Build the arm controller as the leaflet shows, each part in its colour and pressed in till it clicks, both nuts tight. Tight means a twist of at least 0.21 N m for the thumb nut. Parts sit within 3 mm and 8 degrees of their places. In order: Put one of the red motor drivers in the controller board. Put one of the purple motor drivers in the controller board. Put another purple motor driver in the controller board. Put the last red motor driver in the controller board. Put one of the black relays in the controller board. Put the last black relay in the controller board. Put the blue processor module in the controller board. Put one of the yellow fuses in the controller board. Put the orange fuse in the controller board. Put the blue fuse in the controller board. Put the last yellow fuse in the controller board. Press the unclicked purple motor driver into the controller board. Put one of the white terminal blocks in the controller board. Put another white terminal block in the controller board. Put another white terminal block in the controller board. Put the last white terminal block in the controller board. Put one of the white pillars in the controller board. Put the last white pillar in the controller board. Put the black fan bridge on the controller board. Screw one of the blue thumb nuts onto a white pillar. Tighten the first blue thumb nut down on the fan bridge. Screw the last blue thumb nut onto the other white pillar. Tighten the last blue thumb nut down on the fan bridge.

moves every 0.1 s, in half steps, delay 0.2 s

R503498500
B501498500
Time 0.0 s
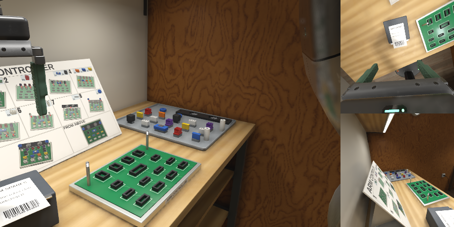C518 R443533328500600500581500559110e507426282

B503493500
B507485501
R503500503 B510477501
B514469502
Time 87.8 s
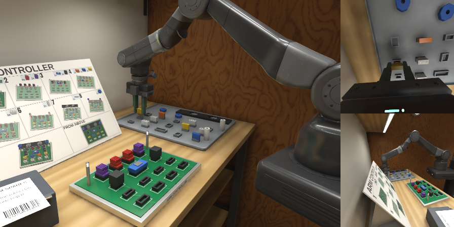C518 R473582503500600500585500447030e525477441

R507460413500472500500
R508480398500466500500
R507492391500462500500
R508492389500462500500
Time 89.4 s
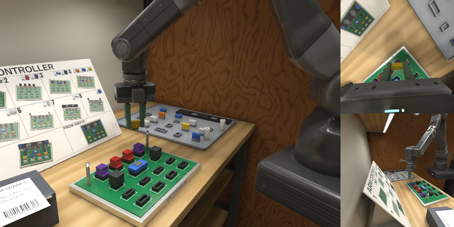C518 R478571418500600501591500542030e535442391

R510494388500464500500
R511496389499464499500
R511496389497464500500
R508500392499464501500
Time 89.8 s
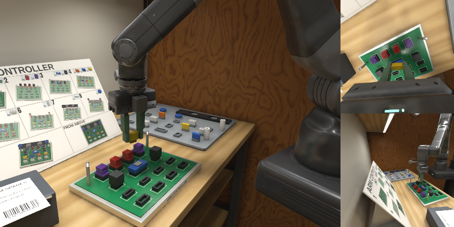C518 R480570394500600501576499565030e538440378

R507520405499468501500
R506542426499474499500
R504554457499484499500
R502552483
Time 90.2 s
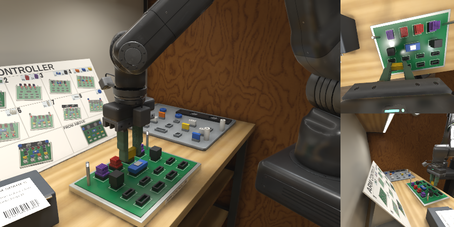C518 R482573372500600500557500582030e537441367

R503532497
R503510500
hold
hold
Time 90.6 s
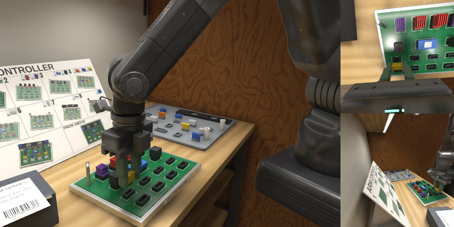C518 R482582368500600500553500585030e532445365

R499512501
R497526500
R499528501
R501520501
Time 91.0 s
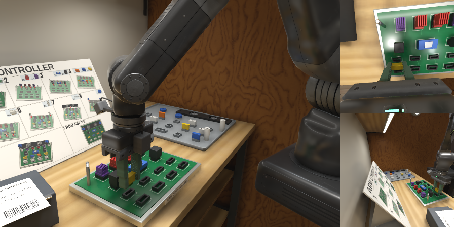C518 R482584368500600500553500585030e530447364

R503518500
R503522500
R503520500
R503512500500500500500
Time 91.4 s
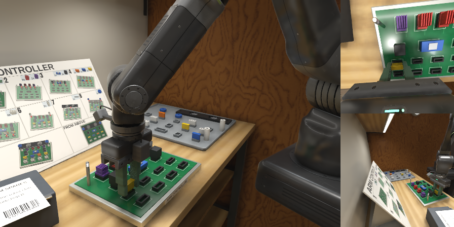C518 R481588368500600500553500585030e528449364

R503508500
R501502501
R501500501
R503496500
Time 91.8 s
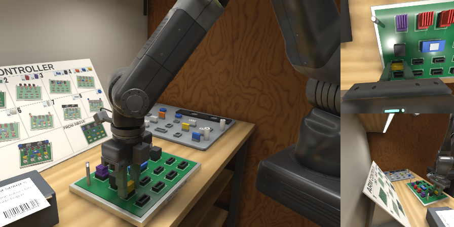C518 R481588368500600500553500585030e528449364

hold
hold
R503496500500500500513
hold
hold
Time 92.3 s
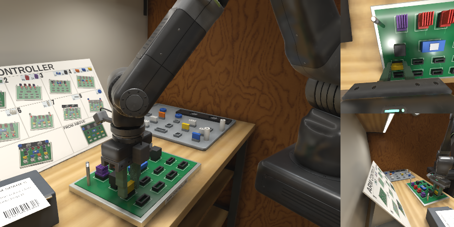C518 R481588368500600500553500585030e528449364

hold
R501500501
hold
hold
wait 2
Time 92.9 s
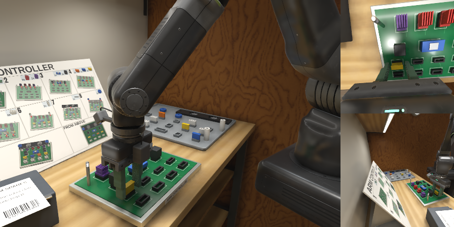C518 R481588368500600500553500585043e528449364

hold
hold
R501500501
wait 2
R501498501
R501494501
R501478501
R506458505
R522444526
R540446548500500500485
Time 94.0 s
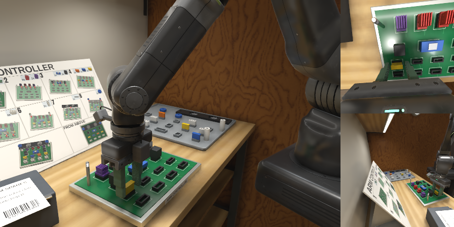C518 R481585368500600500553500585043e531446365

R556466569
R566490579
R570502586
R569502587
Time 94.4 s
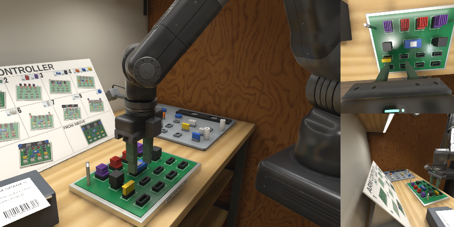C518 R490576380500600500553500585043e540438373

R568502589
R565502592
R556502595
R550502599
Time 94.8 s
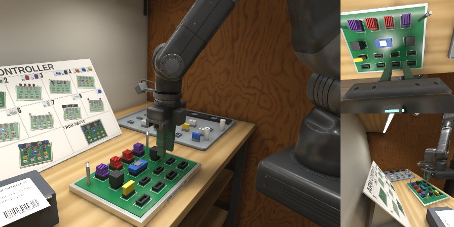C518 R505577398500600500553500585028e544435384

R537502604
R527502608
R516504611
R506504610
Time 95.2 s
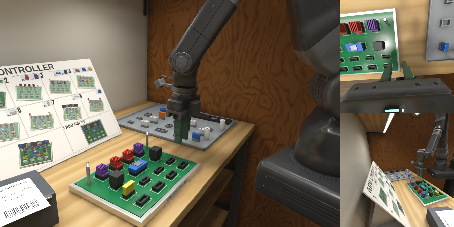C518 R514577419500600499553501585028e546435397

R495502611
R485500609
R476500610
R473502607
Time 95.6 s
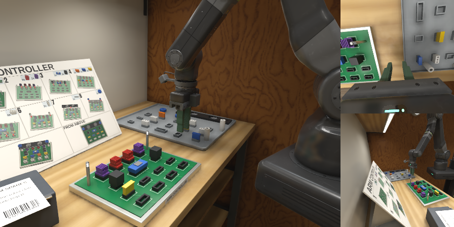C518 R514578446500600499553501585028e545439411

R473502607
R473502607
R472500605
R472500605
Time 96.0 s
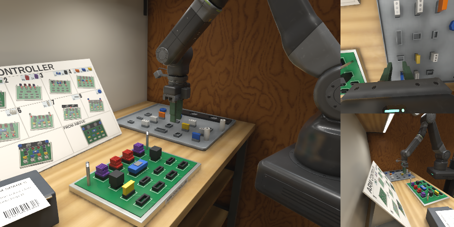C518 R508578466500600499553500585028e542447424

R473500604
R475502605
R475502605
R475504600
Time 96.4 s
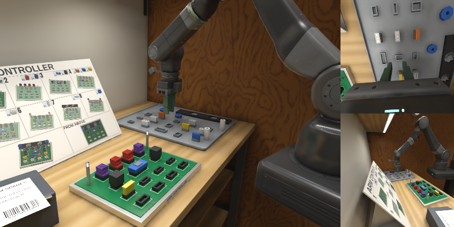C518 R502579489500600499553500585028e539456436

R482516568
R490530537
R496522513
hold
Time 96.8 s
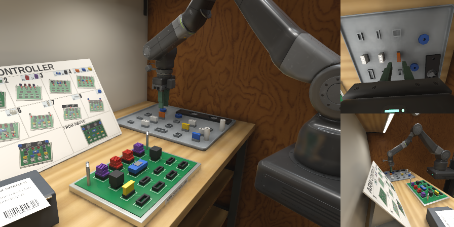C518 R498582506500600499553500585028e536467445

hold
hold
R501500499
hold
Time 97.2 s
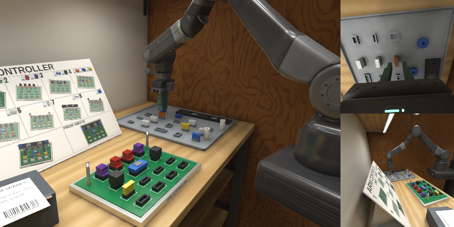C518 R497584508500600500553500585028e536468446

hold
R500498497
hold
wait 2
R501514499
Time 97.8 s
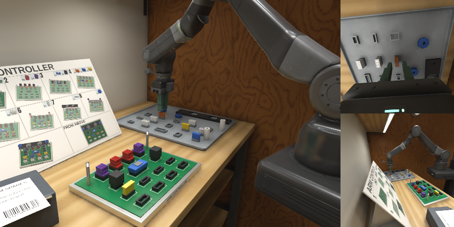C518 R497584507500600500553500585028e536468446

R500530497
R500538497
R500530497
R501518499
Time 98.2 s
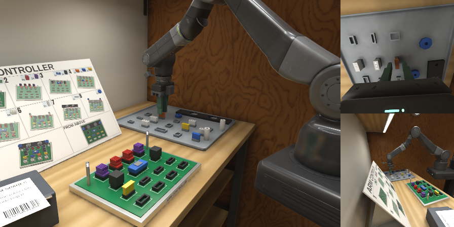C518 R497590507500600500553500585028e534470447

hold
hold
R501498499500500500472
hold
hold
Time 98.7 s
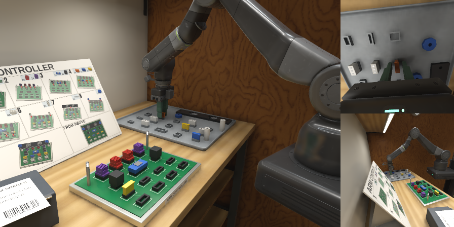C518 R497592507500600500553500585028e534472447

hold
hold
hold
hold
hold
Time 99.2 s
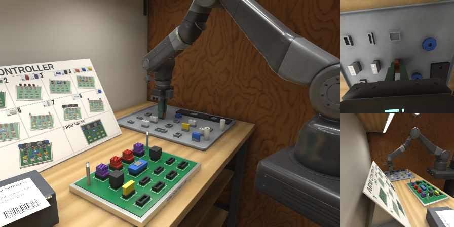C518 R497592507500600500553500585011e534472447

R501484499
R501470499
R501450490
R502442477500496500500
R502450455500484500500
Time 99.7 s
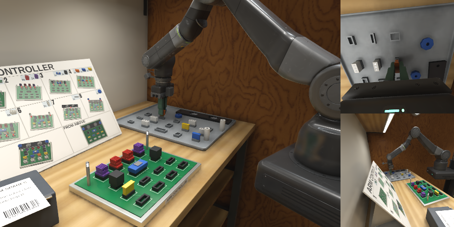C518 R497586507500600500553500585011e535468446

R501470432500470500500
R500484415500462500500
R502490405500462500500
R503494404500462500500
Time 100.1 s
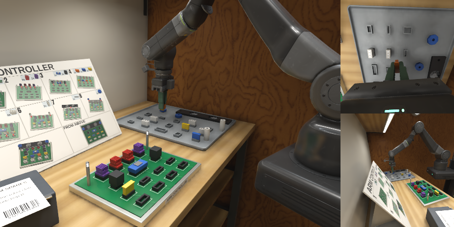C518 R497579494500600500536500593011e537458437

R503496404499462499500
R501496402499462499500
R501494402500462500500
R503494404499462501500
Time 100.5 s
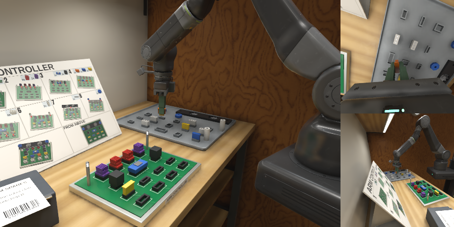C518 R497578473500600500509500600011e537451425

R503494404499462501500
R503496404500462500500
R501496402500462500500
R503494404499462499500
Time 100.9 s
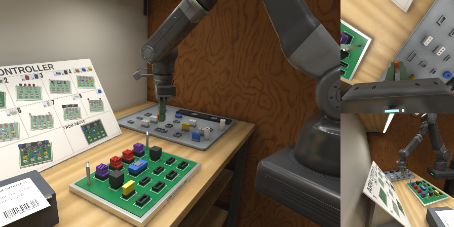C518 R497577452500600501480499598011e538445413

R503494404499462499500
R503496404499462501500
R503494404499462501500
R503494404500462500500
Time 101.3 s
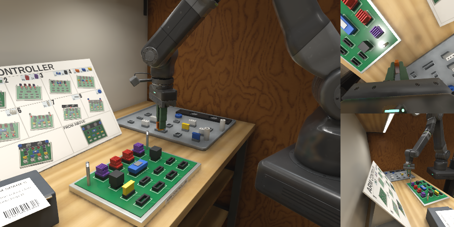C518 R497576432500600500454500589011e539441401

R503494404500462500500
R503496404497462500500
R503496404497462500500
R503500409500462500500
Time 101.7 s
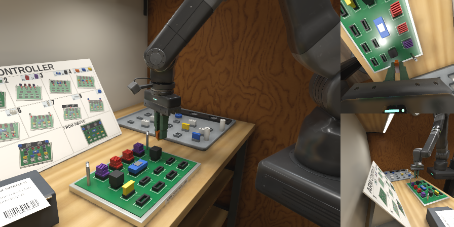C518 R498575411500600500431500572011e541438389

R503510421500464500500
R503528448497478500500
R502542474497492500500
R500530492
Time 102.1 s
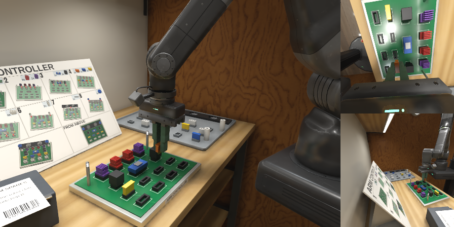C518 R498579394500600500415500553011e540438380

R501510499
hold
hold
hold
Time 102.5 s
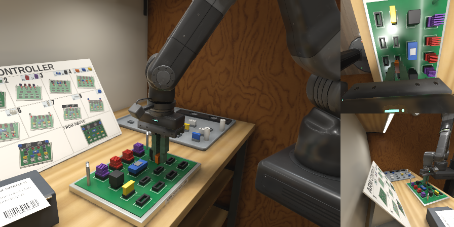C518 R498582394500600499415500553011e536440380

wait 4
R500512500
R497526500
R497528500
R500520500
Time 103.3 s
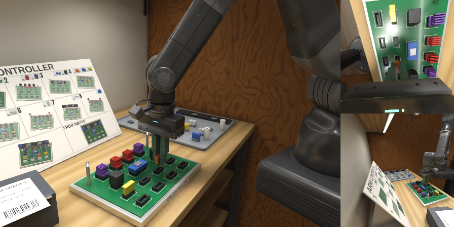C518 R497585394500600500415501553011e534442379

R501518501
R501524501
hold
hold
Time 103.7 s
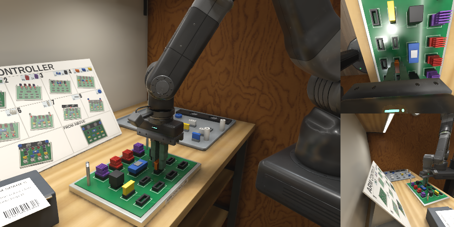C518 R497588394500600500415500553012e531444379

R503508500
R503502500
R503498500
R503496500
hold
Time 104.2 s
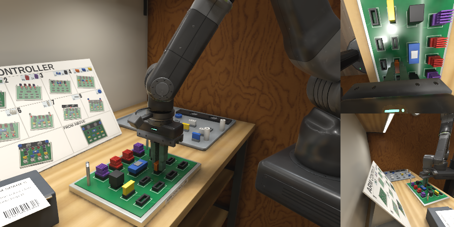C518 R497588394500600500415500553011e531444379

hold
R503496500500500500513
hold
hold
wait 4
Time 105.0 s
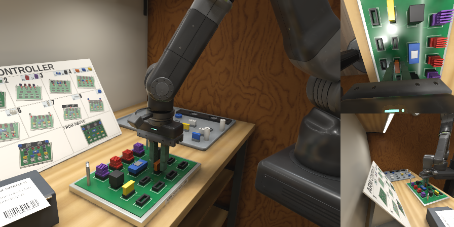C518 R497588394500600500415500553024e532444379

hold
R501478501
R503458506
R515444525
R530446550500500500523
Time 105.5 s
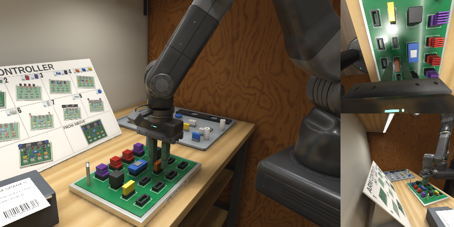C518 R497583394500600500415500553024e535441380

R542468572
R551492586
R552504593
R554506595
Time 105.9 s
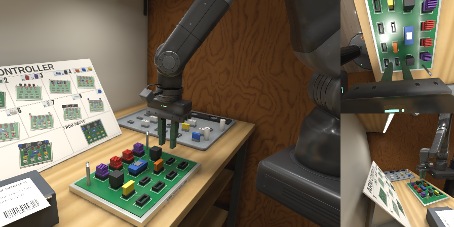C518 R505576408500600499415500553039e544436388

R554506595
R554506595
R554506595
R552506593
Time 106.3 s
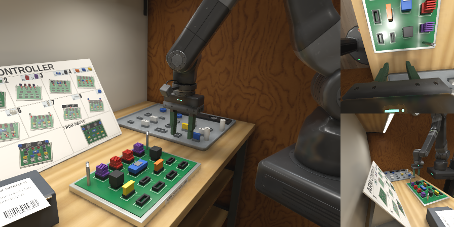C518 R516578428500600499415500553047e546436401

R552506593
R549508588
R537520563
R521532533
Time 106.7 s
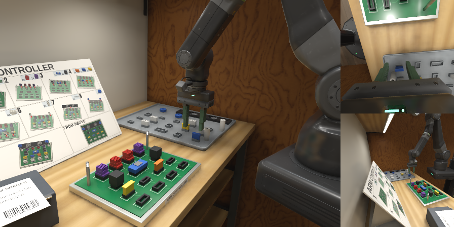C518 R527579448500600499415500553047e550438414

R507524513
hold
R501500499
hold
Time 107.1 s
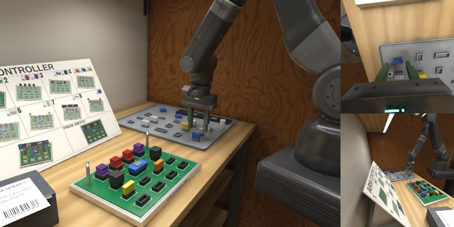C518 R529584452500600499415500553047e548441419

hold
hold
hold
R500498497
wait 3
